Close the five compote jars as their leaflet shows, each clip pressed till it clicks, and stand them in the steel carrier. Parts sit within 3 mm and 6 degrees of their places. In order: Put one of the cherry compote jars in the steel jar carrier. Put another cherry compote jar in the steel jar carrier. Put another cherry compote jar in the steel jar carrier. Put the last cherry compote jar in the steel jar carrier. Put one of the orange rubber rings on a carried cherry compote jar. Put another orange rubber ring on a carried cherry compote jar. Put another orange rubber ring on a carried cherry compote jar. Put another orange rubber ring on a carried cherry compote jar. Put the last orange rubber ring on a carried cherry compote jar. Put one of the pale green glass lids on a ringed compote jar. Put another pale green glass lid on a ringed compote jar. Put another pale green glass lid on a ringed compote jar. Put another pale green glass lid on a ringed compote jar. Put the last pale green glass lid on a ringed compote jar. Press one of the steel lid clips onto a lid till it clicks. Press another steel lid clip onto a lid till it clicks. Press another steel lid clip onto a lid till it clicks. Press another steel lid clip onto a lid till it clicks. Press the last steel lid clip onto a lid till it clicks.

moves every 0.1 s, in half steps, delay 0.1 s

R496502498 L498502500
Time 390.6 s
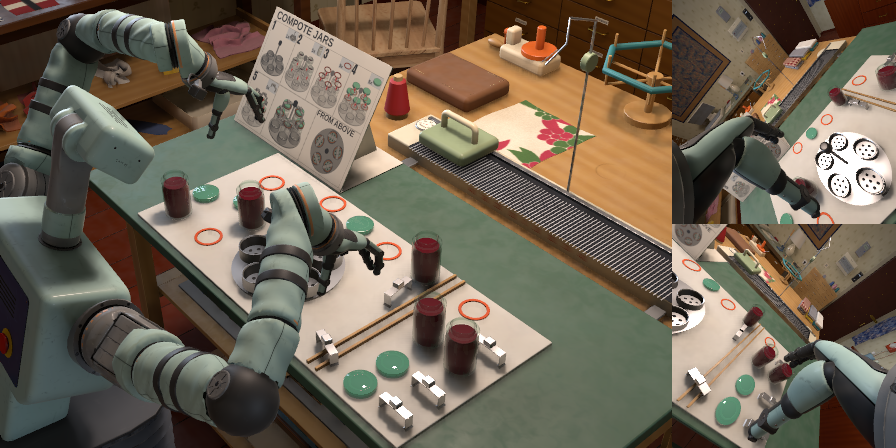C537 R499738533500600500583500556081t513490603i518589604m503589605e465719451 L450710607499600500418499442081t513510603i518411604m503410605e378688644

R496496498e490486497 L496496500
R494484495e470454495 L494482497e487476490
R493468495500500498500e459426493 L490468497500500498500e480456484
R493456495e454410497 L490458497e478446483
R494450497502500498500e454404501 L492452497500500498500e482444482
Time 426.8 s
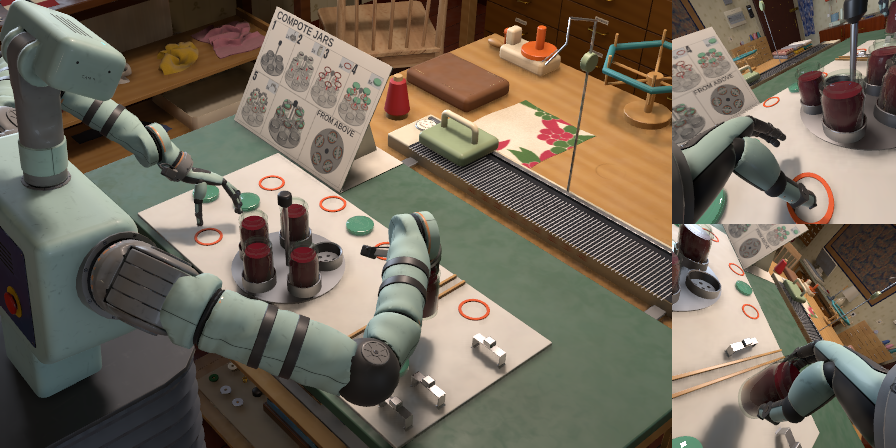C537 R530767565501600500539500592050t513507604i518570605m503570605e504728473 L433784642520591464413499451074t513504605i518417606m503417605e342706652

R428500582500480500500
R428500580500480500500
R429498578502480500500
R429500578502480500500
R426504580500480500500e480516582
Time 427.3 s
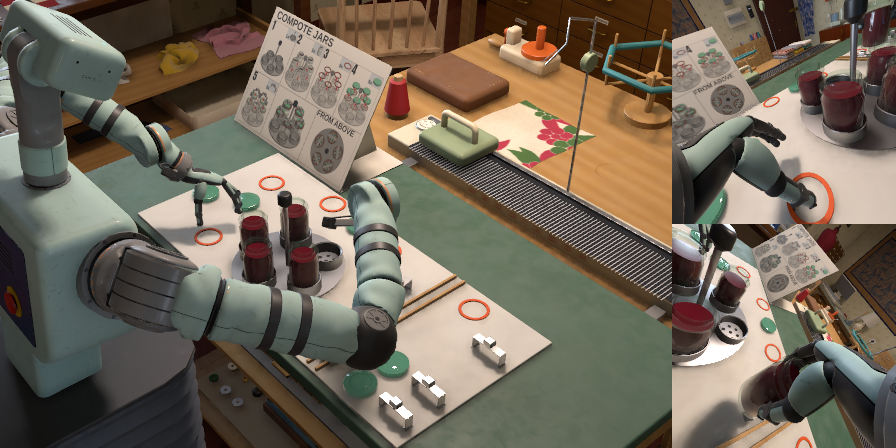C537 R511767589501600500520500598050t513507605i518570605m503570605e504732493 L433784642520591464413499451074t513504605i518417606m503417605e342706652

R428508580500480500500e474516584
R435512579502480500500e471508579
R446510564502482500500
R461504546502488500500
R474502531502492500500
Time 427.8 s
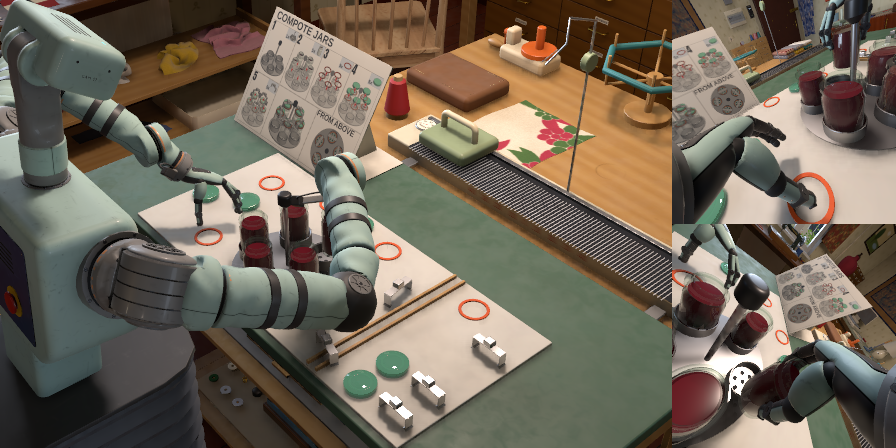C537 R493769611500600500502500600050t513507605i518570605m503570605e498734515 L433784642520591463413499451074t513504605i518417606m503417605e342706652

R484502518
R493500507502498500500
hold
hold
hold
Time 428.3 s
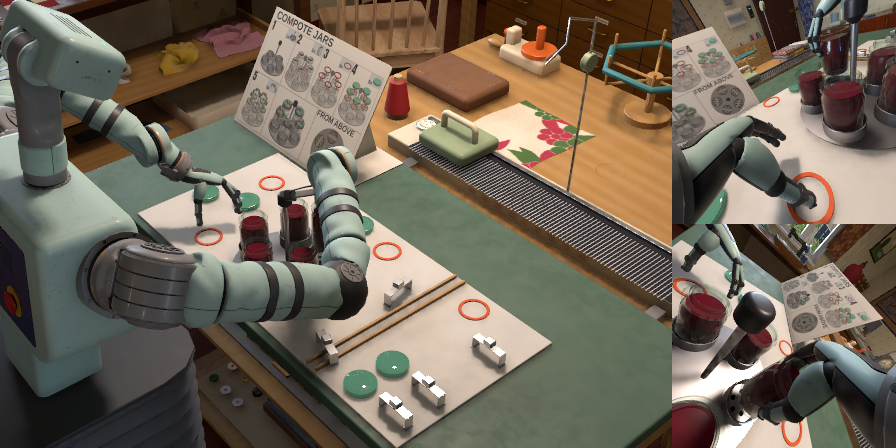C537 R489770616500600500498500600050t513507605i518570605m503570605e495734520 L432784642520591463413499451074t513504605i518417606m503417605e342706652

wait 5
Lm500501500
Lt500502500i499498500m500512498
Lt500504499i497496499m501534486
Lt500505499i496495499m501540470
Lt500505499i496496499m502532461
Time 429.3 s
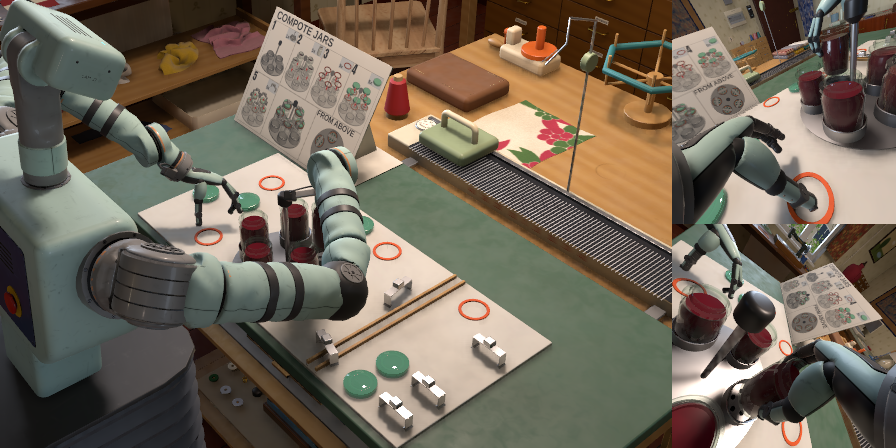C537 R489770616500600501498499600050t513507605i518570605m503570605e495734520 L432784642520591463413499451066t512506604i516415605m504441598e342706652

hold
hold
Lm500501495
Lm500500498
hold
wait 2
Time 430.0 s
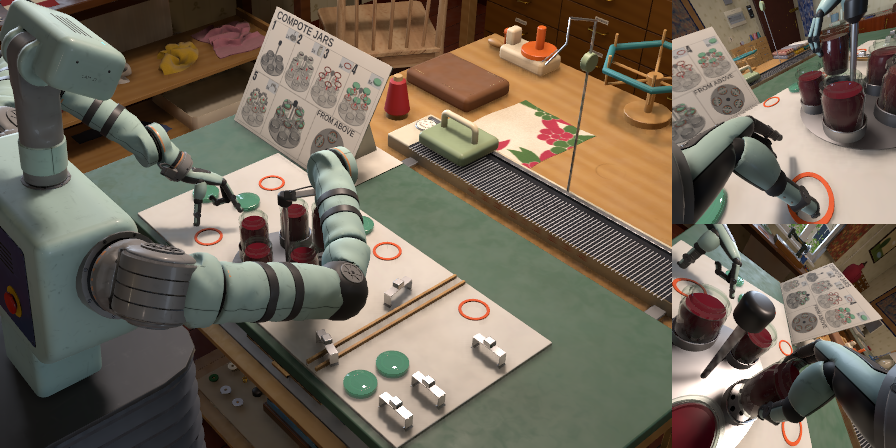C537 R489770616500600501498499600050t513507605i518570605m503570605e495734520 L432784642520591463413499451060t512510603i513413605m505463563e342706652

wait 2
R498512498 L500504498t500493501i500503501
R498526498 L500508498t500490499i500508498
R500532498500500498500 L498512498t500487494i500512492
R500534496 L498516498t500487488i500511489
R498528496 L500518500t500489488i500510488
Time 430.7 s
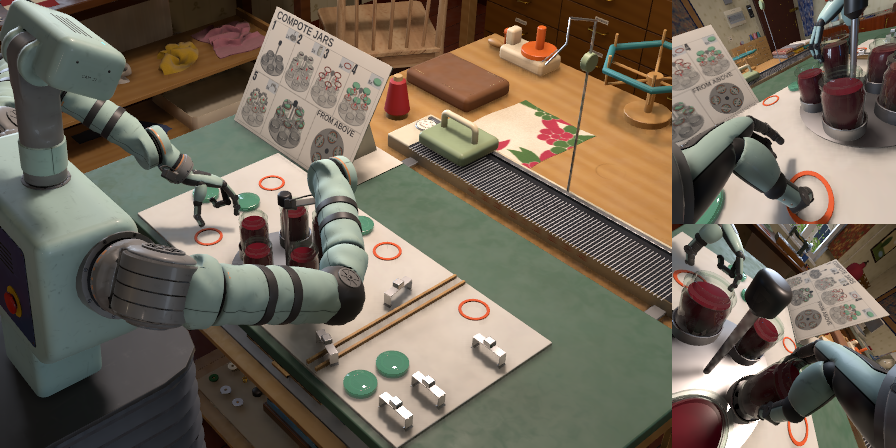C537 R489775616500600501498499600050t513507605i518570605m503570605e494737520 L433786642520591463413499451042t513498601i513425601m505463563e343708652

R498522498t502531494 L500520500t501489492i501510493
R500516498 L498522498t501490496i501510496
R500510498 L498522496t501491498i501509499
R498504498 L500522496t501489499i501510500
L500522498t500498499i500503499m500500499
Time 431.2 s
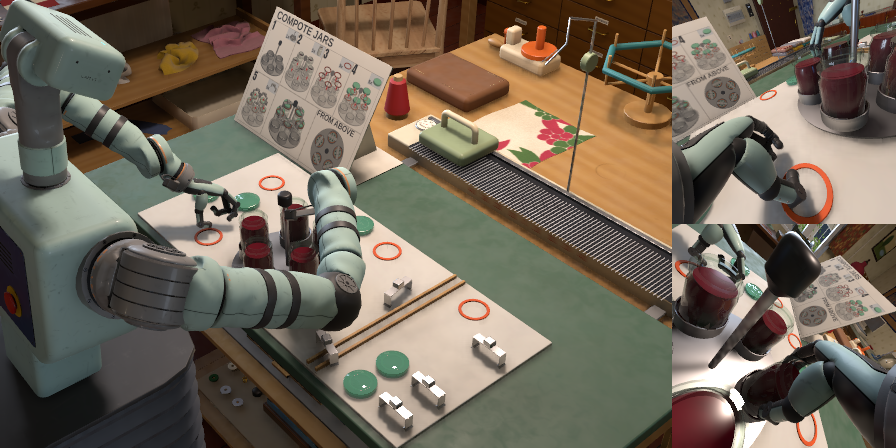C537 R489780616500600501498499600050t513507605i518570605m503570605e493739519 L433792642520591463413499451019t514483591i514440591m505463563e343712652

L500520498t499504500i500501500m500500499
L500518498t500501500i500503500m500501500
L500514498m500500501
L498512498t501496500
L498508498t500496500
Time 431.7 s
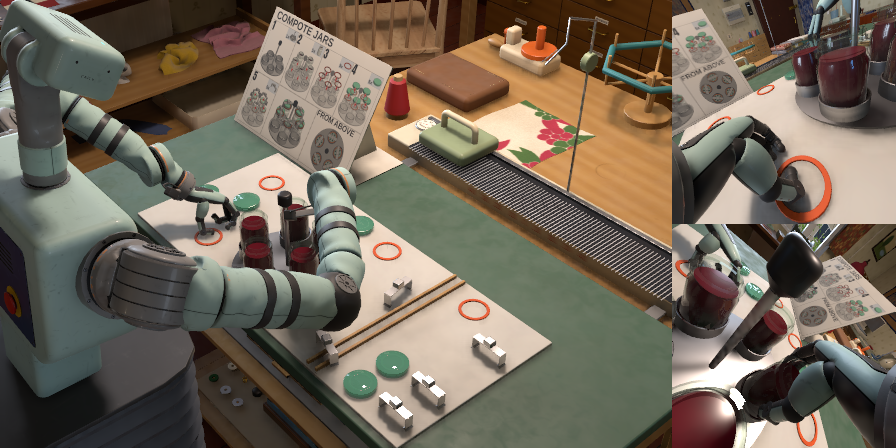C537 R489780616501600501498499600050t513507605i518570605m503570605e492739519 L433796642520591463413499451013t514480590i514445592m505464562e344716652

Lt500496500
Lt500497499i501504498m500500499
Lt500493498i501508497m500500497
R500502498t500524496i500485498m501492498 Lt501492497i502510496
R500500498t500508500i500495500m500497500 L498506498t500493498i501507498m500500497
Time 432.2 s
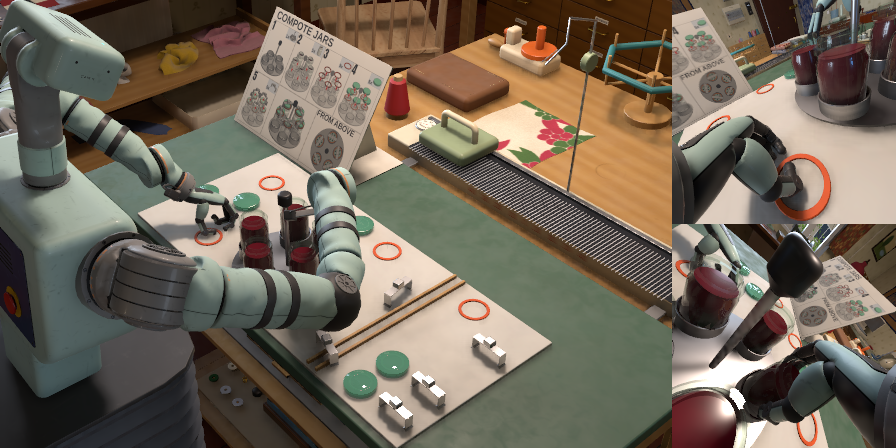C537 R489780616500600501498499600050t513507605i518570605m503570605e492740519 L433797642520591463413499451005t515475589i515451589m505463561e344717652

Rt500499500i500501500m500501500 L498508498m500500497
Rt500499500i499501500m500501500 Lt500498501i500502501
R500496500t500499500i499502500m500502500 Lm500500497
R498480500t500498500i500502500m500502500
R500460500t500495500i500506500m500506500 Lt500497500i501503500m500500497
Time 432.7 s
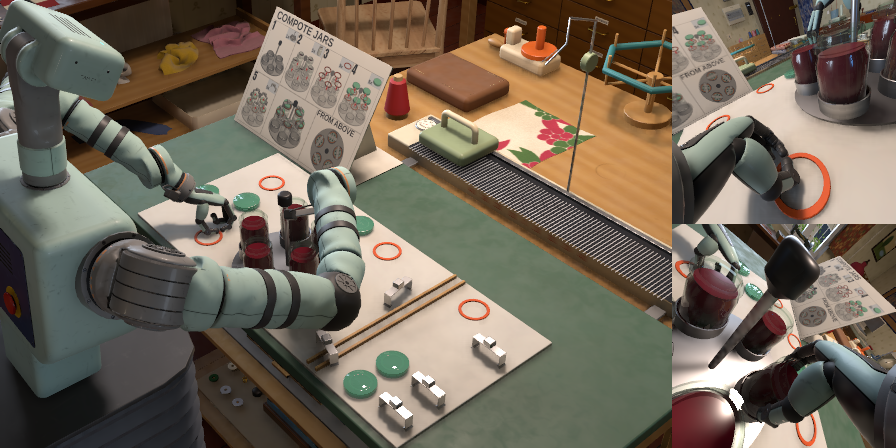C537 R489779616501600501498499600055t513504605i518572605m503571606e493739520 L433797642520591463413499451000t516470588i516455589m505463557e344717652

R507444495500504502500t500491500i500510500m500510500 Lt500496500
R517442490500508504500m500509500 L500506498i500504499m500500498
R539466480499518508500t500496500 L500506498i500504499m500499498
R562494471501528510500
R570508470503532510500t500501500
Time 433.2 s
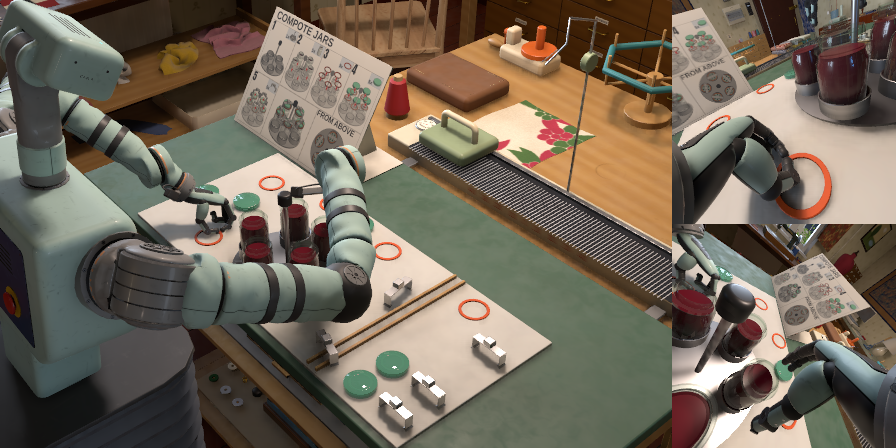C537 R496767613496600501508500600074t513495605i518582606m503582606e497733518 L433797642520591463413499451000t516470589i516456590m505463553e344717652

R572514470503532510500 L500506498
R574518468503532510500 L498500498
R574518466503534510500 L498492498
R572520466503534510500 L496480496t500495498i501505497
R570518468505532511500 L496470496t500496499i501504498
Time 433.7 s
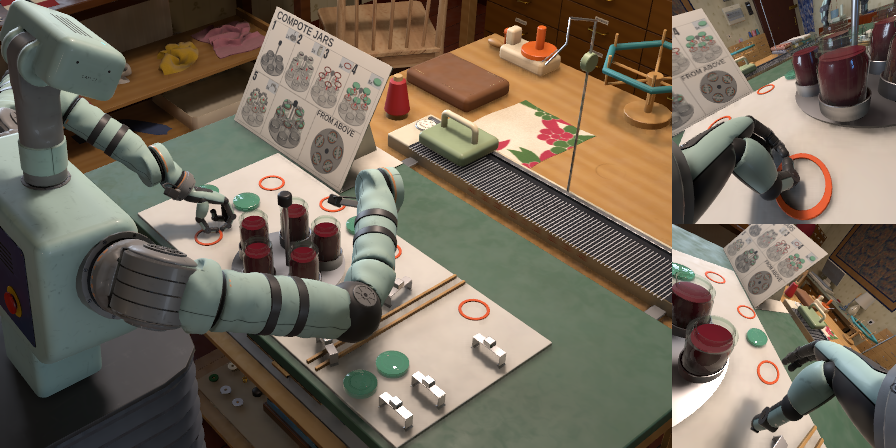C537 R516771604487599506539500592073t513496605i518582606m503582606e500735508 L433795642520591463413499451000t515470590i516456591m505462553e344716652

R568520466505532509500 L496462496t499498499i500502499m500500501
R570520466505534509500 L498460498m500500502
R570522468507534509500 L500474500t500498499
R570524468507532507500 L500492498m500500502
R568526466507532507500 Lt500497499
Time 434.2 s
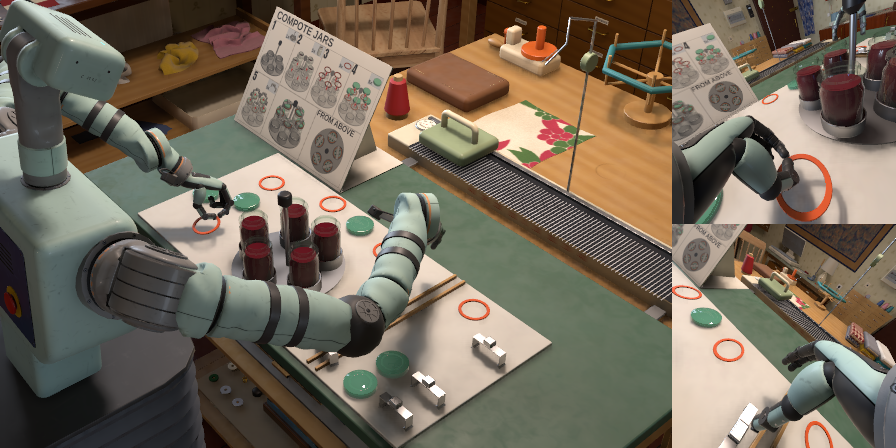C537 R535777595480597517566500575074t513496605i518582606m503582606e501736503 L432787642520591464413499451000t515470590i516456591m505462554e342709652

R566524465509534507500
R566522469509534505500
R566522471509532505500
R568520470509532505500
R566518467510532503500
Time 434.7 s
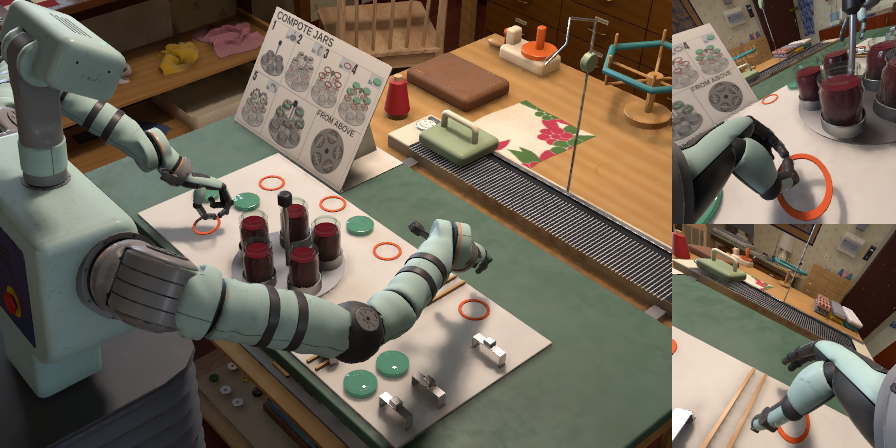C537 R554783587481593531586501552074t513496605i518582606m503582606e500738501 L432787642520591464413499451000t515470590i516456591m505463555e342709652

R554514472508528501500
R537512478506520501500
R522508484504514500500
R513506491502508500500
hold
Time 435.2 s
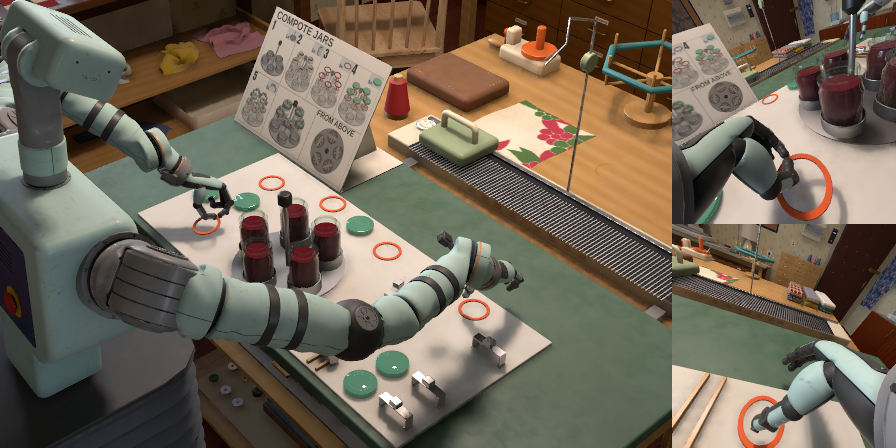C537 R565786581486591539594500533074t513496605i518582606m503582606e500738502 L432787642520591463413499451000t515470590i516456591m505463555e342709652

R500500500500502500500
hold
hold
R498502498
hold
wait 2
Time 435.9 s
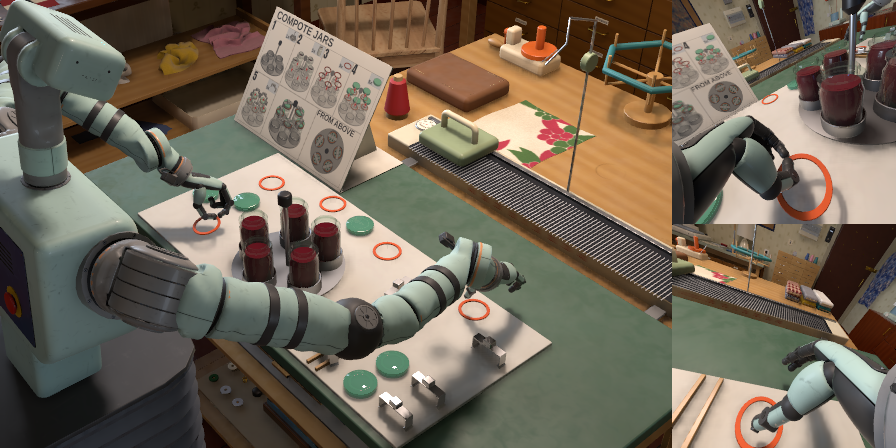C537 R566786581486591540595500532074t513496605i518582606m503582606e500738503 L432787642520591463413499451000t515470590i516456591m505463555e342709652

hold
R498502500i500501500
Rt500498500i499502500m500489498
Rt500496499i497504499m501468487
Rt500495499i496505499m502457467
Rt500495499i496505499m502468462
Rm501485471
hold
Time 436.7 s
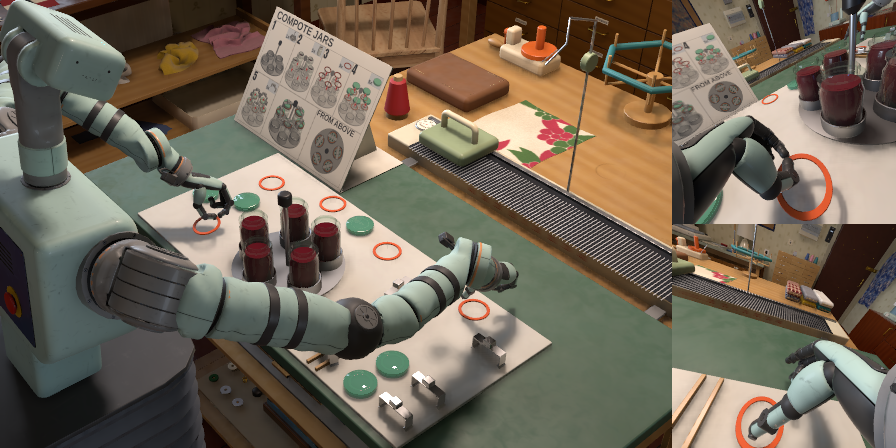C537 R566787581486591540595500532061t513490603i513589604m505538571e500738503 L432787642520591463413499451000t515470590i516456591m505463555e342709652

Rm500499495
hold
R498502498t500505501i500494501 L500490500500500498500
R500506498t500509500i500489495 L500472500503500494500
R500508498t500512496i500488492 L505454494505500491500
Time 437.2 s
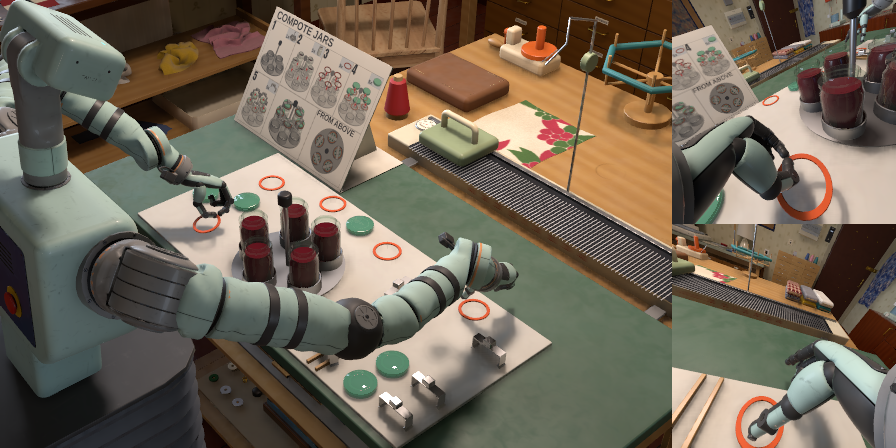C537 R566787581486591540595500532056t513492604i513584605m505537563e500738503 L432785642521591464413500451000t515470590i516456591m505463555e342709652

R500510500t500513489i500491489 L514436485508500487500
R500514498t500512487i501492489 L527430475510500483500e488492497
R500516498t500511490i501490493 L540436464510500481500e500506500
R498520498t500511495i501490496 L554444454508500479500t501496498i501503499e514524504
R498522500t501510498i501491499 L564456447508500479500i501504498m500500499
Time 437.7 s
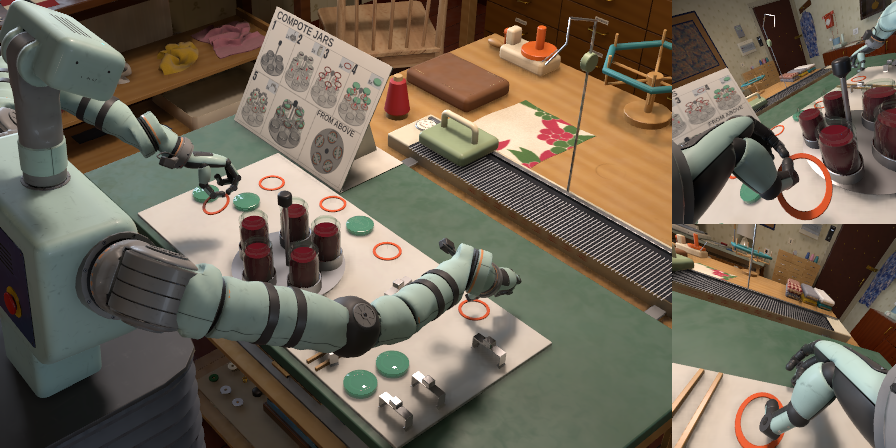C537 R566790581486591540595500532027t513511591i514566592m505537563e499738504 L440768636534590471414517451000t515469590i516456591m505463555e338707651

R498524500t501512499i501490500 L564468449508500483500t501495498
R498522500i500495500 L553482460508500487500t501495497i501505497m500500498
R498520500i500495500 L537492472505500489500i500504498
R498518498t499495500i500498499m500500499 L522496482503500492500t500497498i500502499
R498514498t499495500i500498500 L513498489503500494500m500500501
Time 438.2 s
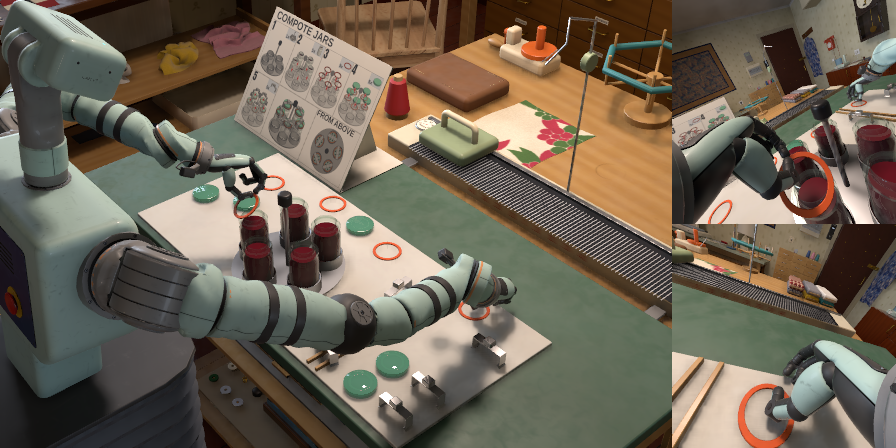C537 R566796581486591540595501532009t514524590i514556591m505536563e498740508 L454761626545586477417531453000t515470590i516457590m505462554e348718652

R498512498t501500500 Li500501500
R500510498t501503500 Lm500500502
Rt501504500
R498504498t499500500i500498500 L498502498
Rt500502499i501496499m500500499
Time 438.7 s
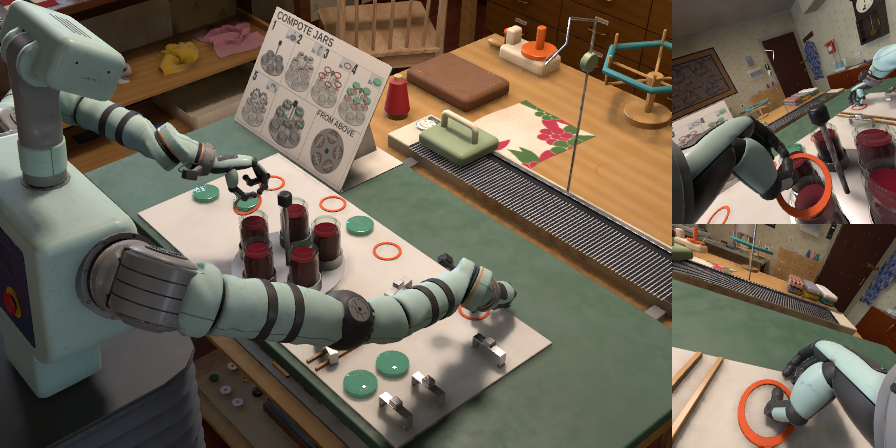C537 R566798581486591540595500532010t515523590i515554591m505536562e497740510 L456761625547585478418533453000t515469590i516456591m505463555e349720652

Rt500505498i501494498m500500497
Lt501497499i501503498
Ri500498499m500500497
R498504500t500503500i500497500m500500497 L498504498502500496500
R498506500 L498506498506500487500
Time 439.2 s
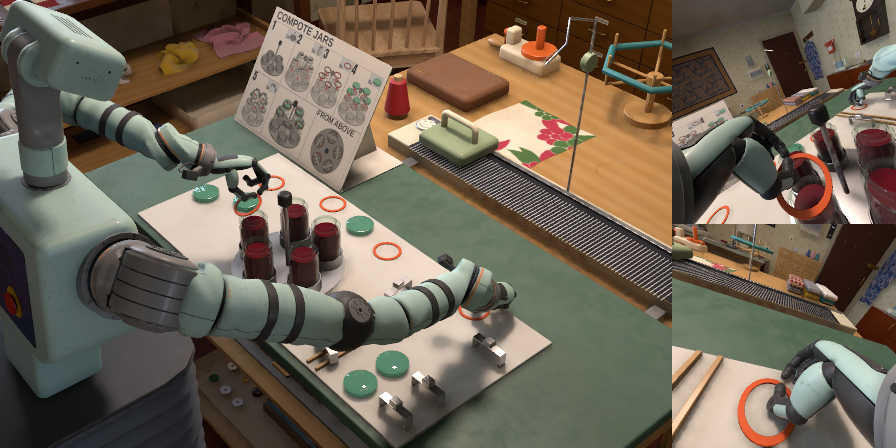C537 R566799581486591540595500532002t515528588i516549589m505536558e497740509 L456761625547585478418533453000t515469590i516456591m505463555e349720652

R498506498t500502500i500497500m500500497 L500512498508502479500
Rt500503500i501496500 L500520498511502477500
Rt500503500m500500498 L498522498508500483500t500496498i500504498
Rt500503500i501497500m500501498 L498518498t500495498m500500499
Rt500504499i500497499 L502514498502500496500t500497499i500503499
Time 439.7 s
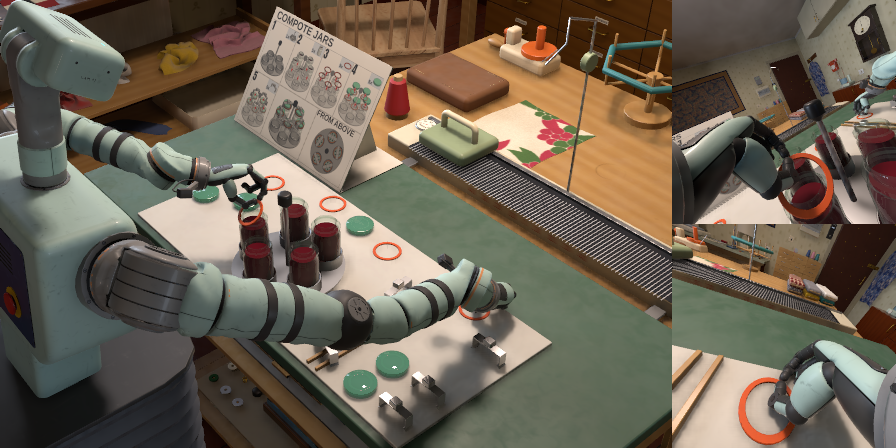C537 R566799581486591540595500532000t516530588i516545590m505536555e497740510 L456765624560578483424549457000t515470590i516456591m505463555e345732648

Ri500496499 L506508503m500501500
Rm500501499 L506506505498500502500
Rt500504499 L506504505497500506500m500500501
Rt500505499 L506504503497500506500
hold
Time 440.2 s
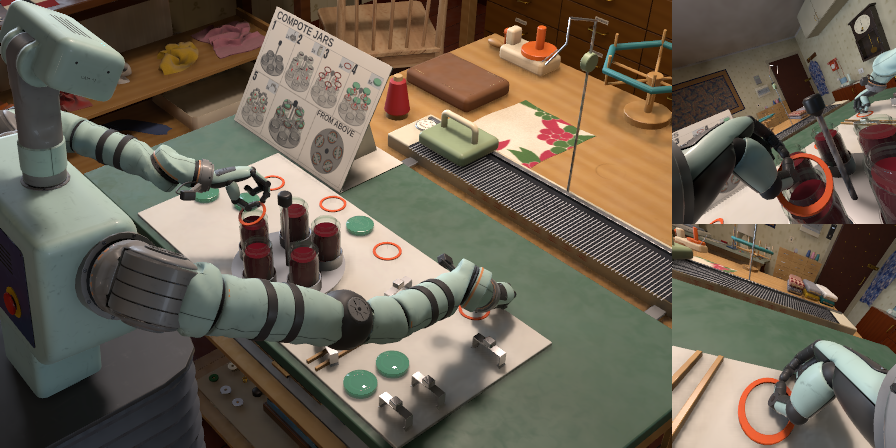C537 R566798581486591540595500532000t515530589i516545590m505538553e497740510 L457766625559579482423547457000t515469591i516456592m506463555e346733647

R498504498
R498498498
R498486498
R498474500i501495498
R498464498t500502499i501497499
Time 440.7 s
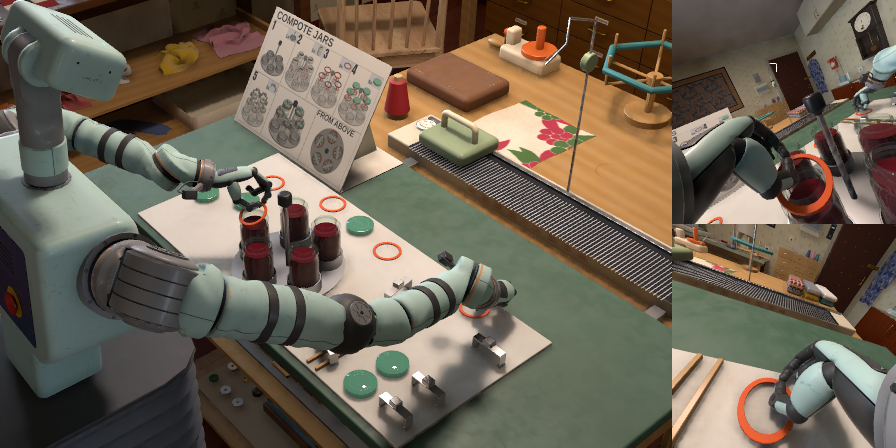C537 R566796581486591540595500532000t515531590i516545591m505538553e497740508 L457767626558579482423546456000t515469591i516456592m506463556e346733648

R498456498m500499502
R498462500
R498482500i500498499m500499502
Rm500500502
hold
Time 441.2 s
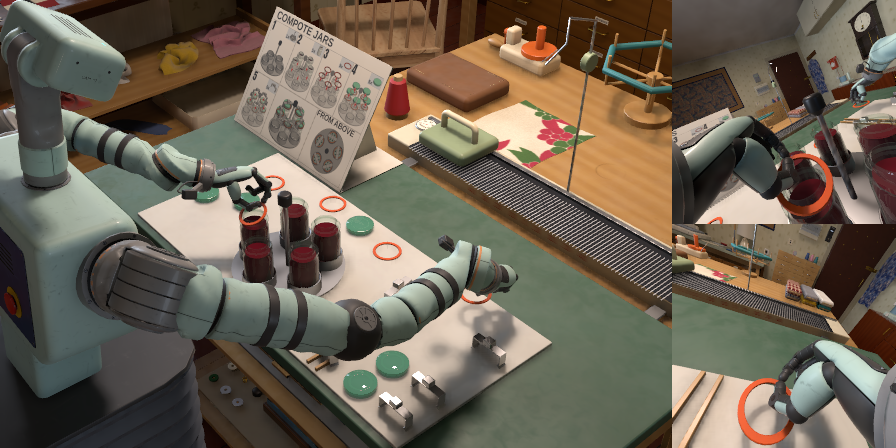C537 R566788581486591540595500532000t515531590i516544591m505537555e500739503 L457767625558579482423546456000t515469591i516456592m506463556e346733648

hold
L498498498t500499500i500502499
Lt501500500i500501500
Lt500501500i500499500
L500500498t500502500i500498500
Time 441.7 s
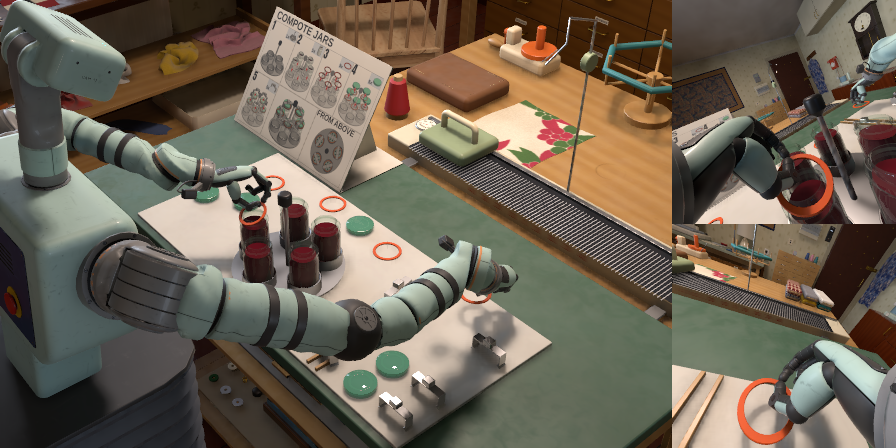C537 R566788581486591540595500532000t515531590i516544591m505537556e500739503 L457766625558579482423546456000t515470591i516456592m506463556e346732648

L500494498t500503500i500496500
L500486498t500503500
L500478500t500508501i499491500m500500502
L500476500t499508501m500501504e507474509
L500482500t499503499m500500505
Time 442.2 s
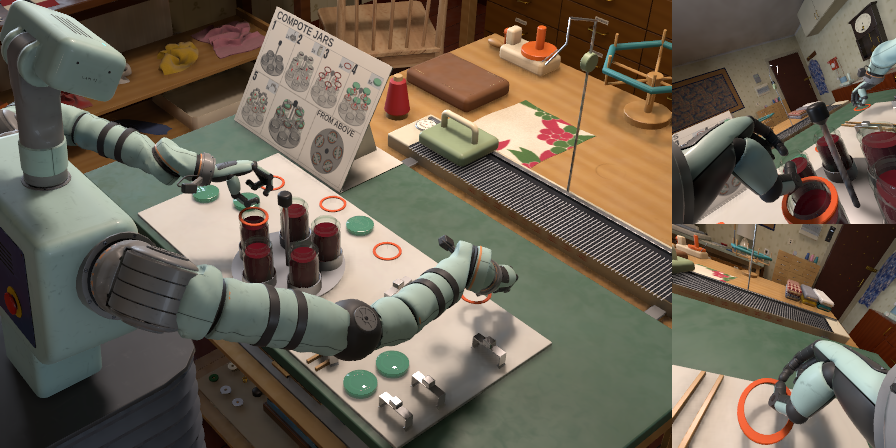C537 R566788581486591540595500532000t515531590i516544591m505537556e500739503 L458762625558579482423546456008t515476591i515449592m506463557e346730649

L498492498t499498499m500500504
L498498498m500500503
hold
hold
R488486501502500496500 L498498514500496504500
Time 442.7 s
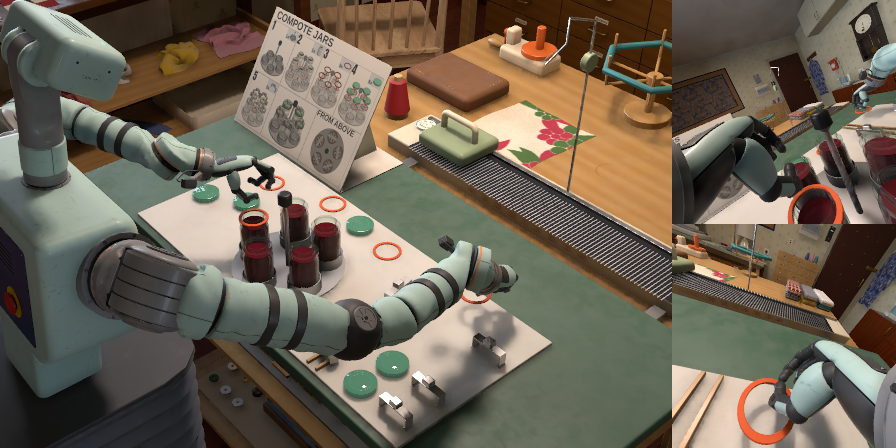C537 R566788581486591540595500532000t515531590i516544591m505537556e499739503 L458760625558579482423546456009t514476591i515445592m506463562e347727650

R471470505503500494500e507502460 L498494532497494506500
R447464508503500490500 L500502552495490509500
R424460511505500489500t500504498i500497498 L502516571492486513500
R410462514508498487500i500496498m500500499 L503524581492484513500
R404464515508498487500t501505498m500500498 L504530587490484515500
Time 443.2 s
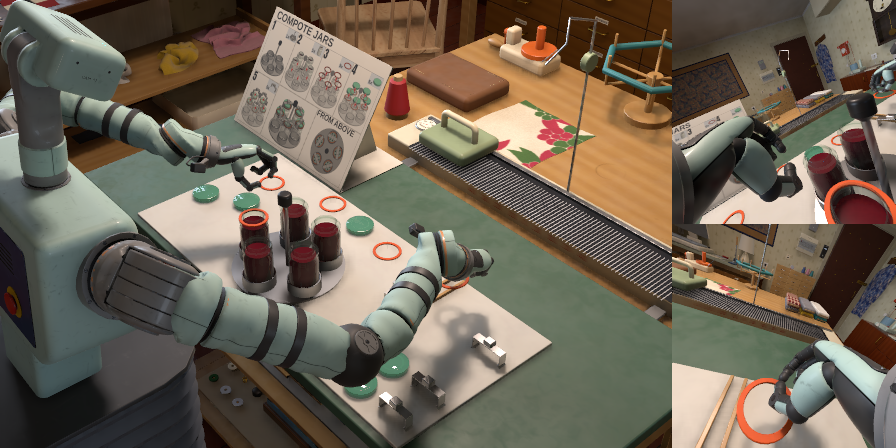C537 R553779583494590543594491532000t515531590i516544591m505537556e500741493 L458762639553583483424537447009t514476591i515445592m506463562e348722651

R403468519508500487500i501495498 L504534587490484515500
R405470519508500487500t501506497i501495497m500501498 L502536587490482515500
R407472518508498485500 L502538585490482515500e533474508
R408476516508498485500t500507497i501494497 L502536585490484515500
R404476515508500487500 L502538585490484515500
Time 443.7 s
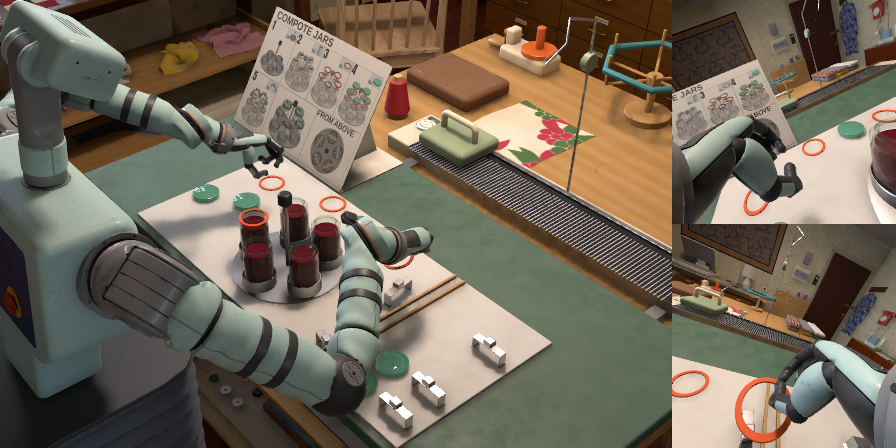C537 R528770588507587549592475531000t515531590i516544591m505538553e494751487 L460772663543588481429521433009t514476591i515445592m506463562e354715653

R401474517508500487500 L500538585488482513500
R412478516506498487500e469528521 L499534574491484511500
R424482513505498489500e473522521 L501530564491488511500
R426484512505500491500e469524523 L501528561493488511500e567476492
R414488512505500489500i501495498e460530530 L506520557495488507500e545512491
